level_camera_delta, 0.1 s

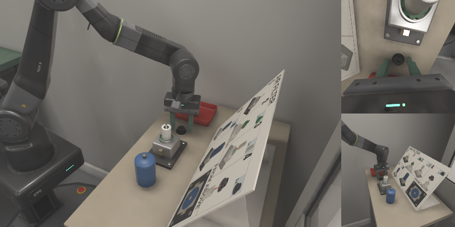R 39 540 652, 0 100 0, -98 0 18, 46. Camera 1443, 0 60 80, 100 0 0

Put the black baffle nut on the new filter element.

R500504500500500500500
